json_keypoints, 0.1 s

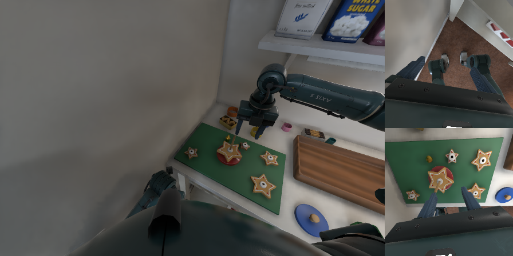R 416 -260 955, 2 1 -100, -46 -89 -1, 59. L 284 48 714, 0 -1 -100, -34 -94 1, 110. Base. Camera 110 -12 1315, 71 -10 -70, -14 -99 0
{"right": {"points": [413.9, -261.1, 1074.7, 434.0, -225.3, 955.2, 397.6, -295.1, 954.2]}, "left": {"points": [284.4, 49.0, 834.3, 262.2, -13.0, 714.8, 306.7, 109.1, 713.8]}, "base": [0.0, 0.0, 0.000]}

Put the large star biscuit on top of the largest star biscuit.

{"right": {"points": [371.3, -276.7, 1055.6, 387.9, -244.8, 935.9, 355.8, -306.5, 935.2]}, "left": {"points": [284.2, 49.0, 833.9, 261.9, -12.9, 714.3, 306.5, 109.2, 713.4]}}
